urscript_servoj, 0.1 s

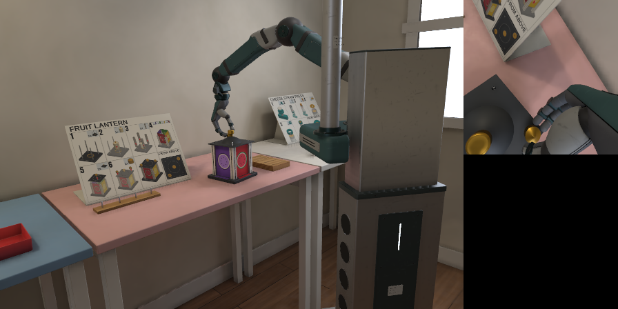R joints -44 47 72 61 -5, 461 402 181, -40 -45 -80, 53 60 -60, 29, tips 16 25 125, 21 69 125, 4 69 126. Torso joints 691. Base. Camera -990 573 437, 96 -12 -24, -14 -99 -4
servoj([-0.7653, 0.8258, 1.2565, 1.0591, -0.0867])
rq_move(177)
set_thumb([0.016, 0.025, 0.125])
set_index([0.021, 0.069, 0.125])
set_middle([0.004, 0.069, 0.126])
set_torso([0.691])
set_base([0.000, 0.000, 0.0000])

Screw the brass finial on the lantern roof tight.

servoj([-0.7973, 0.8275, 1.2541, 1.0600, -0.5257])
set_base([0.000, 0.000, 0.0002])
